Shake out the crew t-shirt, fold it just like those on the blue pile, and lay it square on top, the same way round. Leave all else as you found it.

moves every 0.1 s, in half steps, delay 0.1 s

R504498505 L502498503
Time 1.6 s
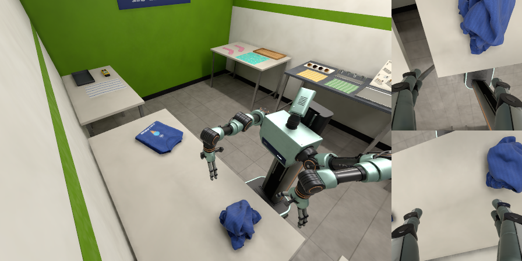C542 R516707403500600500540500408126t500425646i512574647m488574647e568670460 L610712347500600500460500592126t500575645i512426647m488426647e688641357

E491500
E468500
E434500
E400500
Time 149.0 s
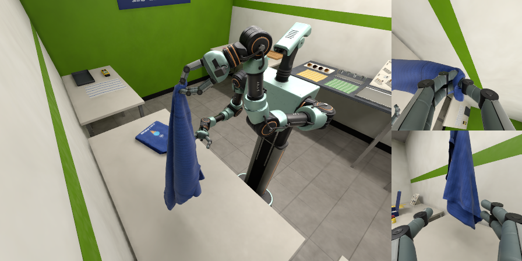C542 R503688428480486403402500520090t500446646i512553647m488553647e574702538 L490568374414550487448416518000t500507646i512494648m488494648e566613389

hold
hold
hold
hold
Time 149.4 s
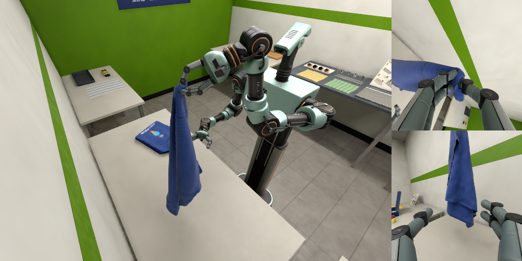C542 R503688428480486403402500520090t500446646i512553647m488553647e574702538 L490568373414550487448416518000t500507646i512494648m488494648e566613388

hold
hold
hold
hold
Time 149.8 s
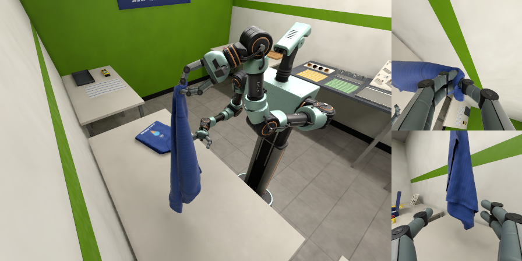C542 R503688428480486403402500520090t500446646i512553647m488553647e574702538 L490568373414550487448416518000t500507646i512494648m488494648e566613388

hold
hold
hold
hold
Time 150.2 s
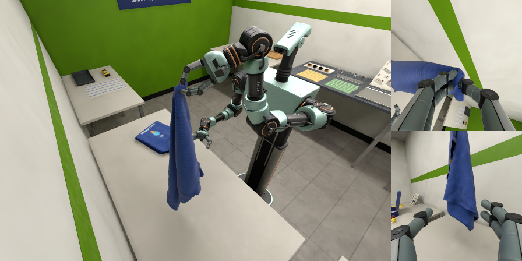C542 R503688428480486403402500520090t500446646i512553647m488553647e574702538 L490568373414550487448416518000t500507646i512494648m488494648e566613388

hold
hold
hold
hold
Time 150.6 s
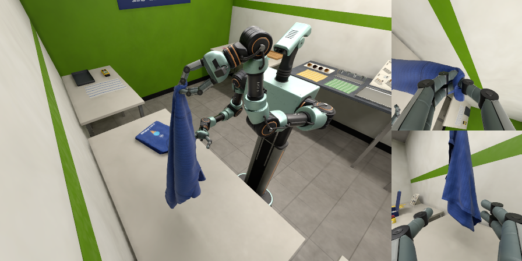C542 R503688428480486403402500520090t500446646i512553647m488553647e574702538 L490568373414550487448416518000t500507646i512494648m488494648e566613389

hold
hold
hold
hold
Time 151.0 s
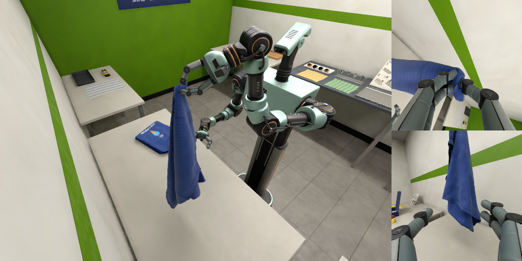C542 R503688428480486403402500520090t500446646i512553647m488553647e574702538 L490568373414550487448416518000t500507646i512494648m488494648e566613389

hold
hold
hold
hold
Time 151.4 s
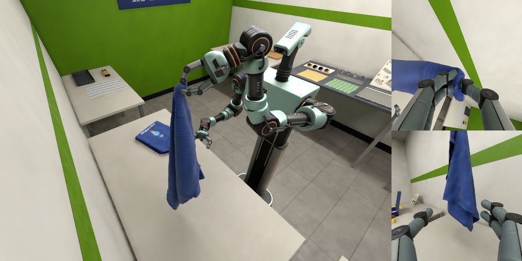C542 R503688428480486403402500520090t500446646i512553647m488553647e574702538 L490568373414550487448416518000t500507646i512494648m488494648e566613389

hold
hold
hold
hold
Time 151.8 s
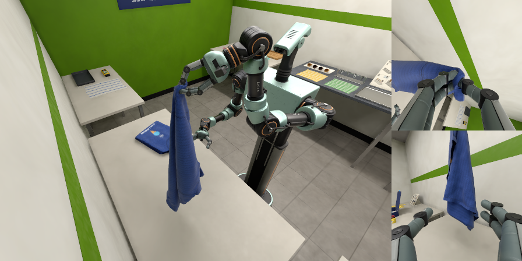C542 R503688428480486403402500520090t500446646i512553647m488553647e574702538 L490568373414550487448416518000t500507646i512494648m488494648e566613389

hold
hold
hold
hold
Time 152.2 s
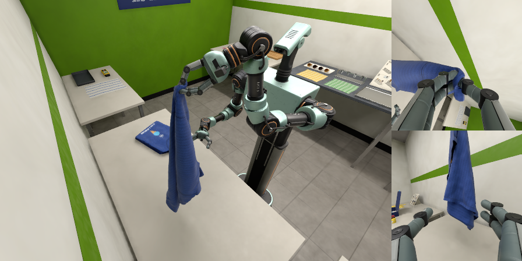C542 R503688428480486403402500520090t500446646i512553647m488553647e574702538 L490568373414550487448416518000t500507646i512494648m488494648e566613388

hold
hold
hold
hold
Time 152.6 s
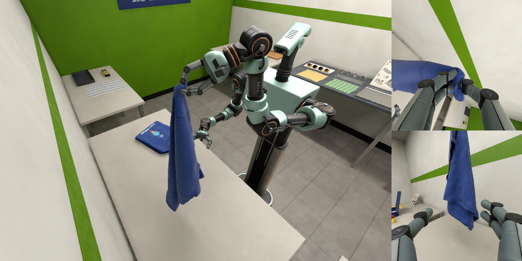C542 R503688428480486403402500520090t500446646i512553647m488553647e574702538 L490568373414550487448416518000t500507646i512494648m488494648e566613389

hold
hold
hold
hold
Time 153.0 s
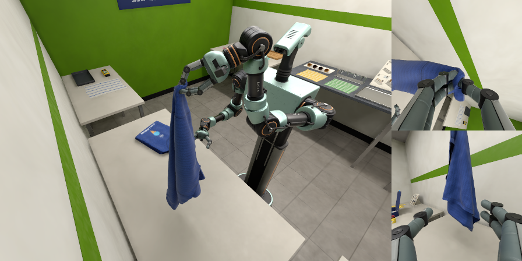C542 R503688428480486403402500520090t500446646i512553647m488553647e574702538 L490568373414550487448416518000t500507646i512494648m488494648e566613389

hold
hold
hold
hold
hold
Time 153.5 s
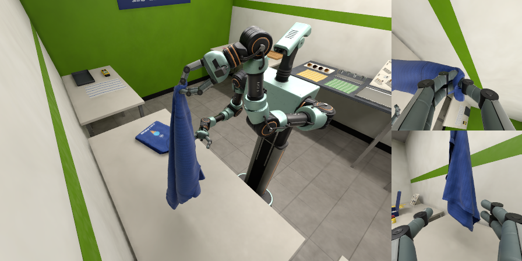C542 R503688428480486403402500520090t500446646i512553647m488553647e574702538 L490568373414550487448416518000t500507646i512494648m488494648e566613389

hold
hold
hold
hold
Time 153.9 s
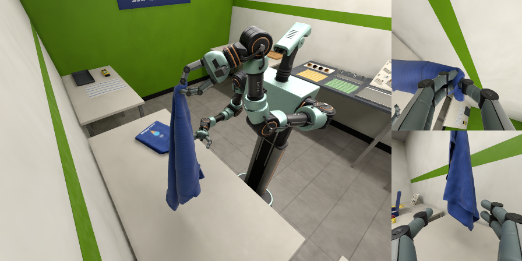C542 R503688428480486403402500520090t500446646i512553647m488553647e574702538 L490568373414550487448416518000t500507646i512494648m488494648e566613388

hold
hold
hold
hold
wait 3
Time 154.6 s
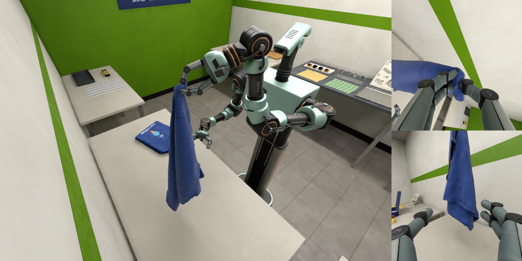C542 R503688428480486403402500520090t500446646i512553647m488553647e574702538 L490568373414550487448416518000t500507646i512494648m488494648e566613389

hold
hold
hold
hold
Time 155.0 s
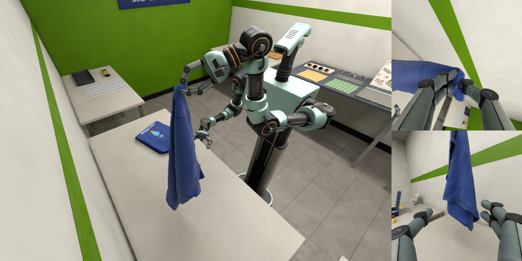C542 R503688428480486403402500520090t500446646i512553647m488553647e574702538 L490568373414550487448416518000t500507646i512494648m488494648e566613389

hold
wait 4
R503500492498506513500t500501500i500499500m500499500 L504490505
R504502485494510525500i500501500m500501500 L503484510
R503502482492512531500t500505500i500497500m500497500 L502480511
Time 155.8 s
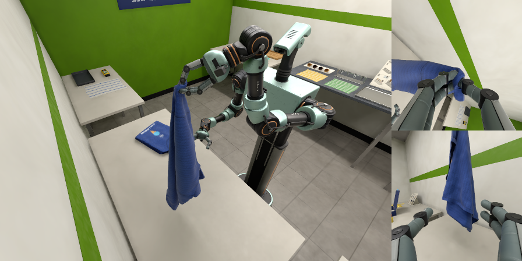C542 R503689427479484404403495522089t500446646i512553647m488553647e575702536 L490567374415550487448416518000t500507646i512494648m488494648e566613389

R503502482493512532500t500502500 L503482510
R502502481493514532500t500507500i500495500m500495500 L500482510
R502502481493514530500t500501500i500498500m500498500 L499484512
R502504481493512530500t500505500i500495500m500496500 L499482512
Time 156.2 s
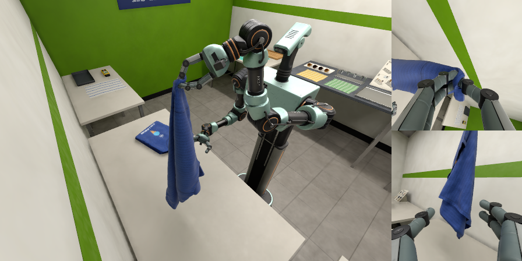C542 R503689422474472407409473533080t500452646i512549647m488549647e581704525 L489563376415550487448416518000t500507646i512494648m488494648e566608390

R500504483493512532500t500499500i500499500m500499500 L500482513
R500504483493512532500t500502500i500496500m500496500 L500482513
R502502484494512531500t500499500i500500499m500499500 L500482513
R503504482493514532500t500502500i500497500m500497500 L502482511
